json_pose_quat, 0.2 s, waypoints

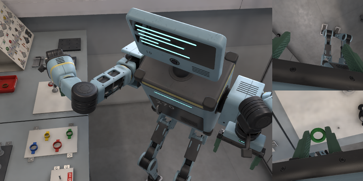R 269 -541 77, -1 1 -100, -79 -61 1, 31. L 319 293 243, 0 0 -100, 0 -100 0, 110. Base. Camera 909 260 951, -65 -38 -66, -53 85 3
{"right": {"position": [0.269, -0.541, 0.077], "rotation": [0.000, 0.897, -0.443, -0.007], "gripper": 0.031}, "left": {"position": [0.319, 0.293, 0.243], "rotation": [0.001, 1.000, 0.000, 0.000], "gripper": 0.110}, "base": [0.000, 0.000, 0.000]}

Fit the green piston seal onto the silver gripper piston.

{"right": {"position": [0.256, -0.595, 0.076], "rotation": [0.001, 0.868, -0.496, -0.004], "gripper": 0.022}, "left": {"position": [0.319, 0.292, 0.244], "rotation": [0.000, 1.000, 0.000, 0.000]}}
